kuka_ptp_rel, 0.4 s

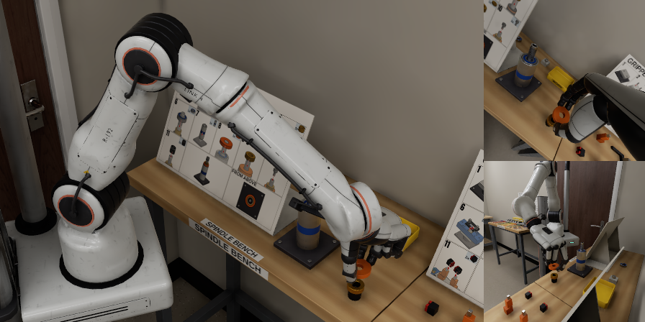R joints 36 19 111 36 59 -122, 557 -180 94, 1 4 -100, 80 60 3, 41, tips 21 31 177, 35 92 178, 9 95 178, -14 61 79, -31 59 72. Torso joints 579. Base. Camera 23 -1036 1078, 25 76 -60, 95 -31 1

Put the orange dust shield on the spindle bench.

PTP_REL {A1 0.17, A2 1.69, A3 0.32, A4 1.79, A5 -1.33, A6 -1.86}
GRIP(25.9)
